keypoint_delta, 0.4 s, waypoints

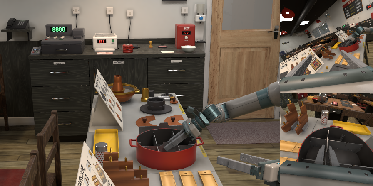R 121 756 1708, -79 62 -5, -6 0 100, 16. L 297 564 1175, -71 7 70, 69 24 68, 128. Base. Camera 829, 0 28 96, 100 0 0

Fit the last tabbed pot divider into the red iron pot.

R511453513501501495501501506 L500500500500500500500500500 B500500500
